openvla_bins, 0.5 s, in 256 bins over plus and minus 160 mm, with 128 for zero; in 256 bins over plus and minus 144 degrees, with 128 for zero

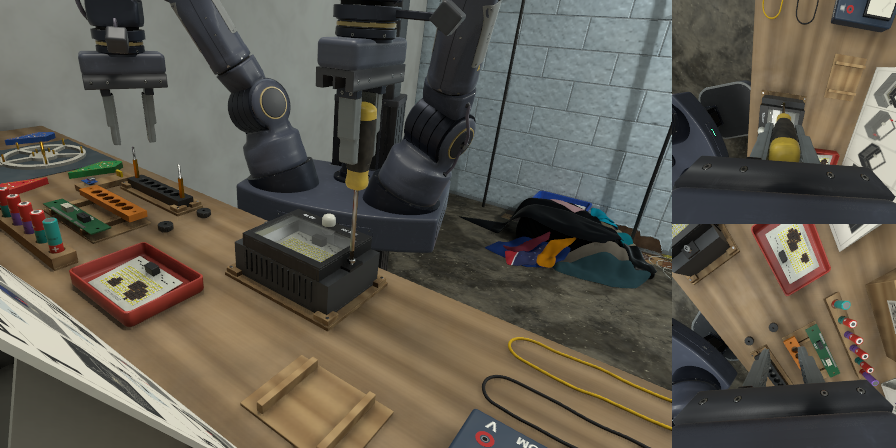R -315 -139 698, -5 90 44, -89 16 -43, 39. L 26 -88 525, -4 90 43, -57 33 -75, 29. Base. Camera 1163, 5 -90 -43

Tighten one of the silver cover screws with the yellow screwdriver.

128 128 128 128 128 128 91 128 127 130 125 178 152 0 128 128 128
